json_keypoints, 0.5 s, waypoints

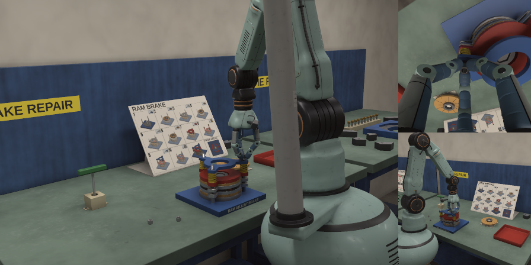R 272 -115 145, -1 -1 -100, 88 47 -1, 8, tips 0 -11 147, 10 6 145, -11 7 146. Base. Camera -452 896 491, 66 -72 -21, -74 -67 -3
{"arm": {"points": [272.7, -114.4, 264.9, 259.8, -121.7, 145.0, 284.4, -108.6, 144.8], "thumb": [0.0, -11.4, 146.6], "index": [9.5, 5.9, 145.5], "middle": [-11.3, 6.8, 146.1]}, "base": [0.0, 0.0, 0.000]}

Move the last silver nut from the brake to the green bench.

{"arm": {"points": [269.8, -116.1, 265.9, 268.7, -126.8, 146.0, 271.4, -107.0, 145.9], "thumb": [0.0, -0.1, 140.9], "index": [-0.4, -1.2, 139.5], "middle": [1.4, -1.4, 138.4]}, "base": [0.1, 0.0, 0.000]}
